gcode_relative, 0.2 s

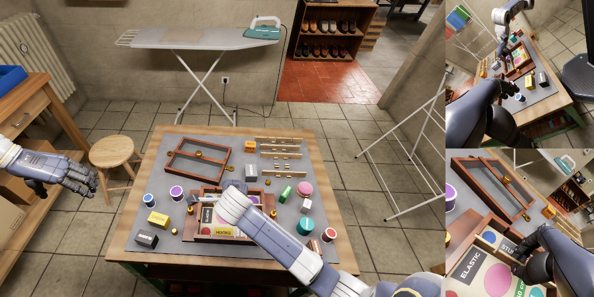R 453 -57 49, 0 -2 -100, 99 -16 0, 5, tips 15 37 124, 24 56 126, 6 57 125, -10 43 56, -22 42 51. L 430 364 211, 0 0 -100, 3 100 0, 96, tips 15 12 123, 21 -106 124, 4 -106 125, -13 -107 122, -28 -104 102. Base. Camera 112 -5 697, 67 -6 -74, -9 -100 0

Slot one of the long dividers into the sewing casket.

T1 G91 G1 X0.0 Y0.0 Z0.0 A0.0 B0.0 C0.0 S11.6
T1 M100 (thumb) -0.1 -1.7 0.0
T1 M100 (index) -1.1 3.1 0.0
T1 M100 (middle) 0.1 1.2 0.0
T1 M100 (ring) 0.0 -0.6 1.1
